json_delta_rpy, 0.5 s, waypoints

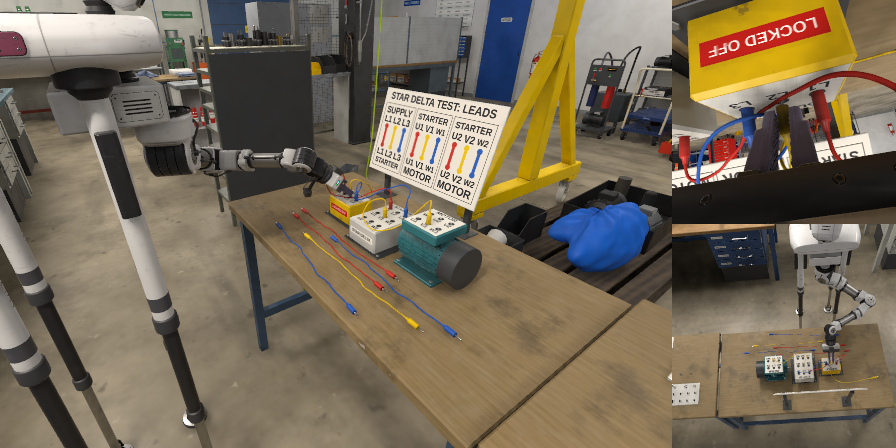R 787 5 105, 75 0 -66, 2 100 2, 12. Base. Camera 96 -963 610, 49 74 -47, 83 -55 -1

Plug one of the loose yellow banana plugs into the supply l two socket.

{"arm": {"position": {"x": -0.6, "y": -0.8, "z": -15.0}, "rotation": {"roll": -0.1, "pitch": 0.5, "yaw": -0.1}, "grip": 0.00}}
